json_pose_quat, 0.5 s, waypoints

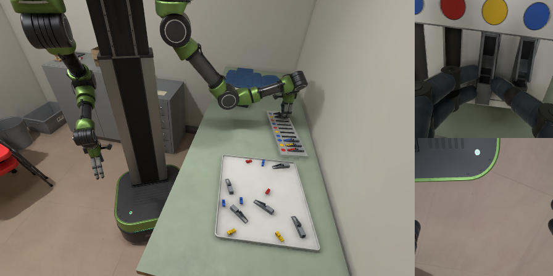R 116 -214 652, 15 3 -99, 98 9 15, 126, tips 0 -75 146, 12 74 147, -12 74 147. L 124 802 855, 6 2 -100, -96 27 -5, 11, tips 0 15 145, 12 -13 146, -12 -13 146. Base. Camera 1002 104 1476, -76 22 -62, 25 97 3
{"right": {"position": [0.116, -0.214, 0.652], "rotation": [0.044, 0.672, 0.736, 0.062], "gripper": 0.126, "thumb": [0.000, -0.075, 0.146], "index": [0.012, 0.074, 0.147], "middle": [-0.012, 0.074, 0.147]}, "left": {"position": [0.124, 0.802, 0.855], "rotation": [0.028, -0.603, 0.797, -0.011], "gripper": 0.011, "thumb": [0.000, 0.015, 0.145], "index": [0.012, -0.013, 0.146], "middle": [-0.012, -0.013, 0.146]}, "base": [0.000, 0.000, 0.000]}

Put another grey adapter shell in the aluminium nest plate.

{"left": {"position": [0.125, 0.803, 0.854], "rotation": [0.029, -0.603, 0.797, -0.011], "gripper": 0.019, "thumb": [0.000, 0.019, 0.146], "index": [0.012, -0.016, 0.146], "middle": [-0.012, -0.017, 0.146]}}
